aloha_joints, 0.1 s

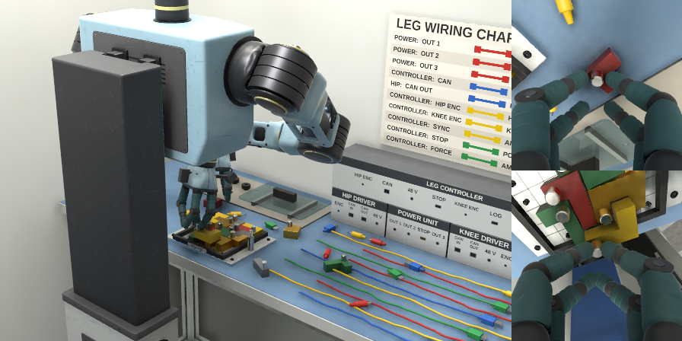R joints 53 -6 -98 87 -110 85 26, 208 117 70, -29 -2 -96, -33 -94 12, 5, tips 19 -10 129, 19 11 130, -19 4 130, -19 -6 130. L joints 62 54 -98 101 -115 61 106, 422 231 37, 5 -4 -100, 62 78 0, 16, tips 18 16 131, 19 -16 131, -19 -16 131, -19 16 131. Torso joints 853. Base. Camera -854 -944 787, 72 59 -37, 64 -77 1
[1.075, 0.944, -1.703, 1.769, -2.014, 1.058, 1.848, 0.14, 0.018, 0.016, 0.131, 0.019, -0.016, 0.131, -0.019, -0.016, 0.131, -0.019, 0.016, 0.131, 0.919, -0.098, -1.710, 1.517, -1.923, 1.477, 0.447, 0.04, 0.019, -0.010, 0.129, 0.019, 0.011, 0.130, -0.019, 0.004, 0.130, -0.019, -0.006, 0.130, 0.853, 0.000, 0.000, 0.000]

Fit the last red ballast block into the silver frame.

[1.074, 0.941, -1.704, 1.764, -2.018, 1.053, 1.843, 0.06, 0.018, 0.011, 0.131, 0.019, -0.011, 0.131, -0.019, -0.010, 0.131, -0.019, 0.011, 0.131, 0.922, -0.096, -1.718, 1.531, -1.938, 1.474, 0.463, 0.00, 0.019, 0.009, 0.120, 0.019, -0.021, 0.110, -0.019, -0.026, 0.108, -0.019, 0.024, 0.109, 0.853, 0.000, 0.000, 0.000]
